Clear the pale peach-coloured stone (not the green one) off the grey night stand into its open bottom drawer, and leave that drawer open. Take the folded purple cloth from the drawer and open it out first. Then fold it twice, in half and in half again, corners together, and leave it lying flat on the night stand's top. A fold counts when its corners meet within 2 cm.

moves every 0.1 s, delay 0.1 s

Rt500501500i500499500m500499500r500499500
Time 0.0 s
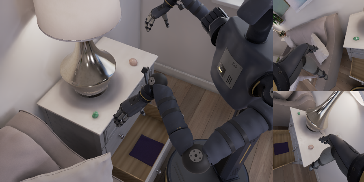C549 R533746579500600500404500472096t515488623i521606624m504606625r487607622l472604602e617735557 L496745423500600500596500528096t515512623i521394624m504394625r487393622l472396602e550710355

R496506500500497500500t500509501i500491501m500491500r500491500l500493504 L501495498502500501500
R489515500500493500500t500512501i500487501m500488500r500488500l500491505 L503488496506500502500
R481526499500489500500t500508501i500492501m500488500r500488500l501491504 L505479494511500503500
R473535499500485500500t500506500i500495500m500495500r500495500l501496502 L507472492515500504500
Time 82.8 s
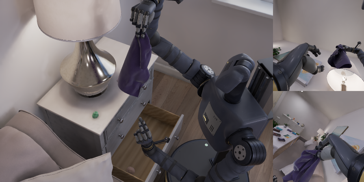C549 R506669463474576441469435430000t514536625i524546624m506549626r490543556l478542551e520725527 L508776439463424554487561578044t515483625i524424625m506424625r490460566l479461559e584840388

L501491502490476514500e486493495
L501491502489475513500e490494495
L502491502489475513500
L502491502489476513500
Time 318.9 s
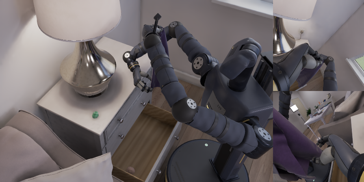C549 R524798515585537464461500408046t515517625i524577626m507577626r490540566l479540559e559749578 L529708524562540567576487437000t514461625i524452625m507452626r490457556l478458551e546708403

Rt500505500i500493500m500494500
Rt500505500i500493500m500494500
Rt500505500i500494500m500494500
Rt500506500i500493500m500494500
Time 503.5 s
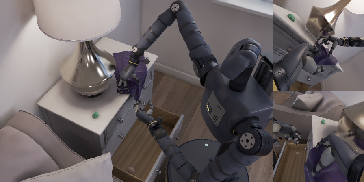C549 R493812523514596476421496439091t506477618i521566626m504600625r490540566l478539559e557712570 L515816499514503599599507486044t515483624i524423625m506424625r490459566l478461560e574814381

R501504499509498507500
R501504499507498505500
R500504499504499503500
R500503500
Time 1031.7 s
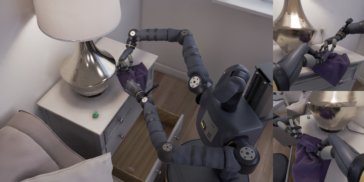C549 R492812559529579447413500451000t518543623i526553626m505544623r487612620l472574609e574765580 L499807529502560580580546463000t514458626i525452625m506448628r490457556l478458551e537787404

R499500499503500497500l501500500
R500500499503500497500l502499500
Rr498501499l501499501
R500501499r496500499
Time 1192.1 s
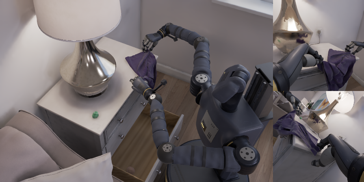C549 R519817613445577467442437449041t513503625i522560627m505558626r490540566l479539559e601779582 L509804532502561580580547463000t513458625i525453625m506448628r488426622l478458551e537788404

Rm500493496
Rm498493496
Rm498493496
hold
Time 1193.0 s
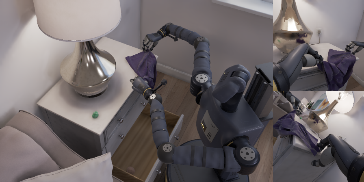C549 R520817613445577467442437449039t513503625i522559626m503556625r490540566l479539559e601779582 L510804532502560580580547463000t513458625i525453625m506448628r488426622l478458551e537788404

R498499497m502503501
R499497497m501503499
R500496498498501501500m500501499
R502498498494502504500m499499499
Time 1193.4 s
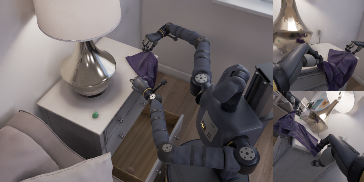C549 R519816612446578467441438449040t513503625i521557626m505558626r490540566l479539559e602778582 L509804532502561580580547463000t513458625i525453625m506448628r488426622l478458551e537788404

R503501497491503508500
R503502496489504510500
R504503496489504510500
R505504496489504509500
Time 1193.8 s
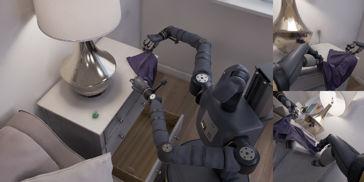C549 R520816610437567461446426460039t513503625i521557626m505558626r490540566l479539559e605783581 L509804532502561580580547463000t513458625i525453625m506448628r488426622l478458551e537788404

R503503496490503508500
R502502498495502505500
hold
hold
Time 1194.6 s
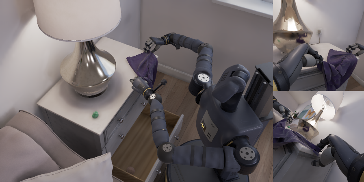C549 R521817609428554456454416472039t513503625i521557626m504558625r490540566l479539559e608789580 L509804532502561580580547463000t513458625i525453625m506448628r488426622l478458551e537788404

hold
hold
hold
hold
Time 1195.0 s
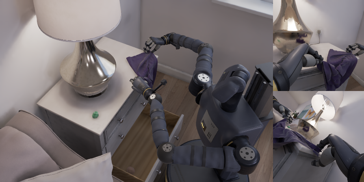C549 R521817609428554456454416472038t513503625i521554626m504559626r490540566l479539559e608789580 L509804532502561580580547463000t513458625i525453625m506448628r488426622l478458551e537788404

hold
hold
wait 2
R498498498
R497497497500500501500
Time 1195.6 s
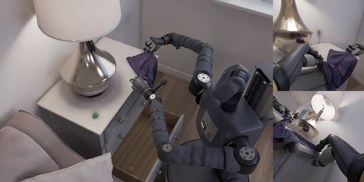C549 R521817609428554456454416472038t513503625i521554626m504559626r490540566l479539559e608789580 L509804532502561580580547463000t513458625i525453625m506448628r488426622l478458551e537788404

hold
R500501499
hold
hold
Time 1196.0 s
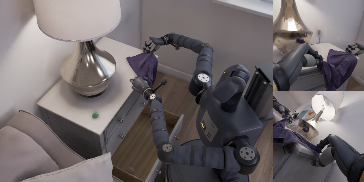C549 R520817608428553456454415472038t513503625i521554626m504559626r490540566l479539559e609789580 L509804532502561580580547463000t513458625i525453625m506448628r488426622l478458551e537788404

hold
R500501500
R500502500
R500503499
R500503499
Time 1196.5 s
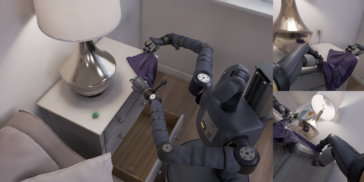C549 R520817608427553456454415472038t513503625i521554626m504559626r490540566l479539559e608790580 L509804532502561580580547463000t513458625i525453625m506448628r488426622l478458551e537788404

R500504500
R499504500
R499504500i499497499
hold
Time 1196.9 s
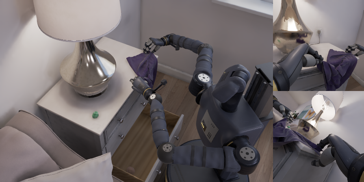C549 R520818608427553456455415473040t513503625i522558627m504559626r490540566l479539559e608790580 L509804532502561580580547463000t513458625i525453625m506448628r488426622l478458551e537788404

hold
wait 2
R499499500
R499496500
R500494500
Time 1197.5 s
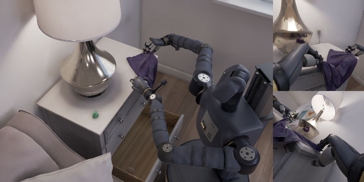C549 R520818608427553456455415473040t513503625i521558627m504559626r490540566l479539559e608790580 L509804532502561580580547463000t513458625i525453625m506448628r488426622l478458551e537788404

R501493500
R500494500
R500496500
hold
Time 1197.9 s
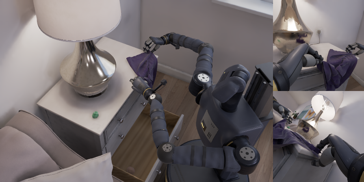C549 R520815608428553456454415472038t513503625i521554626m504559626r490540566l479539559e609789580 L509804532502561580580547463000t513458625i525453625m506448628r488426622l478458551e537788404

hold
hold
hold
R502499498
R505499497
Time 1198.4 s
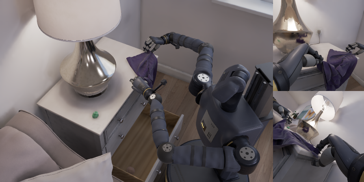C549 R520815608428553456454415472038t513503625i521554626m504559626r490540566l479539559e609789580 L509804532502561580580547463000t513458625i525453625m506448628r488426622l478458551e537788404

R507500497
R507500497
R505500498
hold
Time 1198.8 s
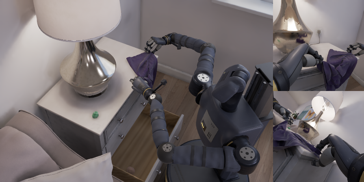C549 R523815607427553456454415472038t513503625i521554626m504559626r490540566l479539559e612788579 L509804532502561580580547463000t513458625i525453625m506448628r488426622l478458551e537788404

R500502499
R499505499
hold
R500501500
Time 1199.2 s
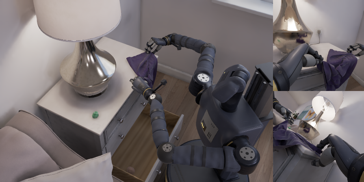C549 R523816607428553456454415472038t513503625i521554626m504559626r490540566l479539559e612789579 L509804532502561580580547463000t513458625i525453625m506448628r488426622l478458551e537788404

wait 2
R500500500
R500502500
R500503500
R500503500
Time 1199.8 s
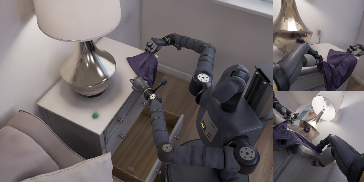C549 R523817607428553456454415472038t513503625i521554626m504559626r490540566l479539559e612789579 L509804532502561580580547463000t513458625i525453625m506448628r488426622l478458551e537788404

R500503500
R500503500
R500503499
R500503499
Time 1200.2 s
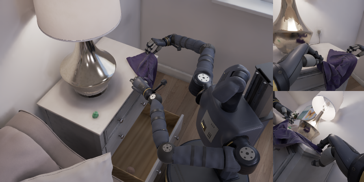C549 R523818607427553456455415473039t513503625i521556626m504559626r490540566l479539559e611790579 L509804532502561580580547463000t513458625i525453625m506448628r488426622l478458551e537788404

hold
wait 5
R500503500
R500503501
R500503502
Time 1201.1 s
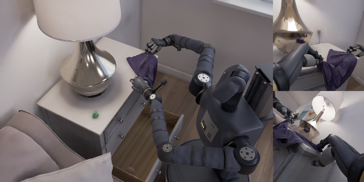C549 R523818607427553456455415473041t513503625i521558627m504559626r490540566l479539559e611790579 L509804532502561580580547463000t513458625i525453625m506448628r488426622l478458551e537788404

R501503503
R502503505
R503503506
R503503506
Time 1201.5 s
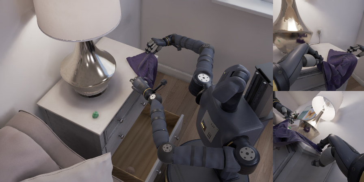C549 R524818608427553456455415472042t513503625i521560627m504560626r490540566l479539559e610790579 L509804532502561580580547463000t513458625i525453625m506448628r488426622l478458551e537788404

R502503505
R502503504
R501503503
R501503503
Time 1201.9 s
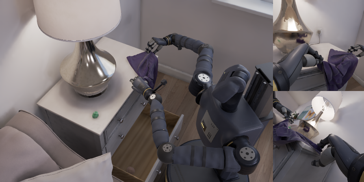C549 R525818610427553456455415472042t513503625i521560627m504561626r490540566l479539559e609791579 L509804532502561580580547463000t513458625i525453625m506448628r488426622l478458551e537788404

hold
hold
hold
hold
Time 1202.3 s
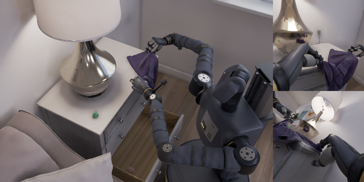C549 R525818610427553456455415472042t513503625i521560627m504561626r490540566l479539559e608791579 L509804532502561580580547463000t513458625i525453625m506448628r488426622l478458551e537788404

hold
hold
hold
Rt503518500
Rt503525501
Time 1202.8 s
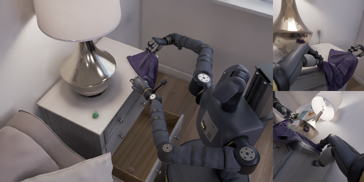C549 R525818610427553456455415472042t513503625i521560627m504561626r490540566l479539559e608791580 L509804532502561580580547463000t513458625i525453625m506448628r488426622l478458551e537788404

Rt503523500
Rt502517499
hold
hold
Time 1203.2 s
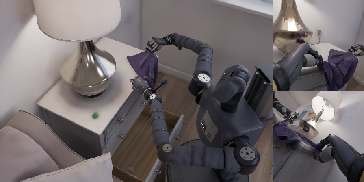C549 R525818610427553456455415472016t516529625i521560627m504561626r490540566l479539559e608791580 L509804532502561580580547463000t513458625i525453625m506448628r488426622l478458551e537788404

Rt500503500
Rt500505499
Rt500506499
Rt500506499
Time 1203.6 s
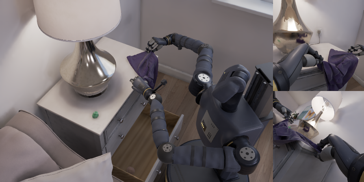C549 R525818611427553456455415472010t516535625i521560627m504561626r490540566l479539559e608791580 L509804532502561580580547463000t513458625i525453625m506448628r488426622l478458551e537788404

R500503500t500504499
Rt500502499
Rt500501500m500494499
Rt504515495m500489496
Rt506527488
hold
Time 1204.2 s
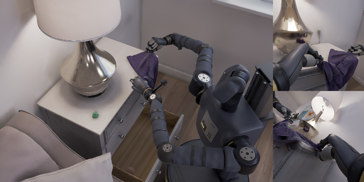C549 R525818611427553456455415472006t515540624i521560627m504560627r490540566l479539559e609791579 L509804532502561580580547463000t513458625i525453625m506448628r488426622l478458551e537788404

hold
hold
hold
hold
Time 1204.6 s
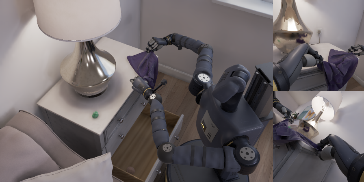C549 R525819611427553456455415472004t516542623i521561627m504561627r490540566l479539559e609791579 L509804532502561580580547463000t513458625i525453625m506448628r488426622l478458551e537788404

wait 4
R500502500
R500502501
R501502502
R501502503
R502502503m500489495
R502503502
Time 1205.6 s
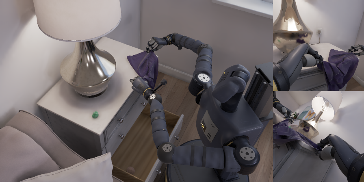C549 R525818612427552456455415472000t516547621i521561627m504560626r490540566l479539559e608791580 L509804532502561580580547463000t513458625i525453625m506448628r488426622l478458551e537788404

Rt504515492
hold
hold
hold
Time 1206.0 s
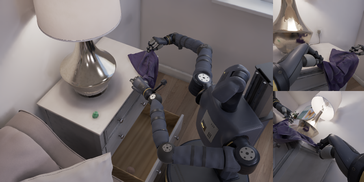C549 R526819612427553456455415472000t519553619i522564628m504554624r490540566l479539559e608791580 L509804532502561580580547463000t513458625i525453625m506448628r488426622l478458551e537788404

hold
hold
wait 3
Rt496486505i502489497m503499502
R500501500
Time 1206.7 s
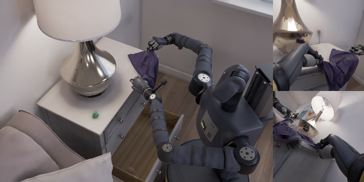C549 R526819612427553456455415473000t519553619i522565628m504553624r490540566l479539559e608791580 L509804532502561580580547463000t513458625i525453625m506448628r488426622l478458551e537788404

R500501501m502498501
Rt497493502i499492498m500495500
Rm500494500
Rt499500500i498492498m500498499
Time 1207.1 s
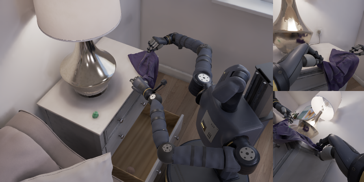C549 R526819612427553456455415473003t516539624i525562627m506551626r490540566l479539559e607791580 L509804532502561580580547463000t513458625i525453625m506448628r488426622l478458551e537788404

Rt501515495i497485495m499494495r500500498l500500499
Rt502527488i496479492m498488492r500500497l501500497
R500502500t503532483i495475490m498484490r500500497
R501503500500500499500t502527486m498485491r500500497l501501497
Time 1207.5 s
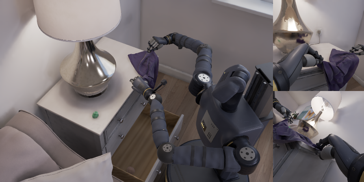C549 R526818612427552456455415473000t519546622i526559627m507550625r490540564l479539557e607791580 L509804531502560580580547463000t513458625i525453625m506448628r488426622l478458551e537788404

R501503500i493479491r500500497
Rt500523487r500500497l500500498
R500502500t500522487m499494496r500500497l500500498
R500501500l500501498
